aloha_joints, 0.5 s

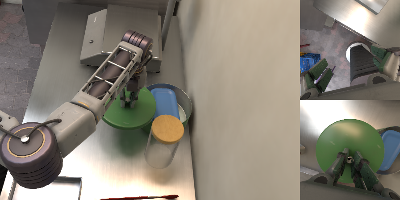R joints -40 100 43 103 98 -91 -31, 498 -494 153, -1 1 -100, 77 -64 -1, 17. L joints 117 39 -87 113 -63 99 -103, 422 74 312, 0 0 -100, 0 -100 0, 112. Torso joints 355. Camera -2 -928 966, 53 36 -77, 70 -70 15
[2.040, 0.677, -1.519, 1.971, -1.092, 1.733, -1.797, 1.00, -0.701, 1.740, 0.755, 1.804, 1.715, -1.595, -0.534, 0.15, 0.355]

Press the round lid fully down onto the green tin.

[2.040, 0.678, -1.519, 1.974, -1.091, 1.732, -1.795, 1.00, -0.918, 2.057, 0.778, 1.341, 1.904, -1.449, -0.765, 0.00, 0.356]
